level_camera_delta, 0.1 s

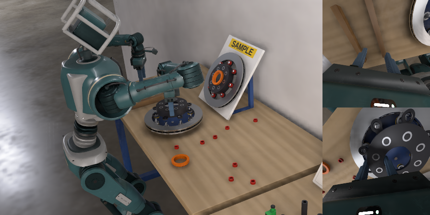R -63 871 1657, 0 100 -1, 0 1 100, 42. L -205 820 1964, 1 100 0, -16 0 -99, 52. Base. Camera 968, -6 45 89, 99 13 0

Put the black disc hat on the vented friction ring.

R501498501501500500486 L500500500
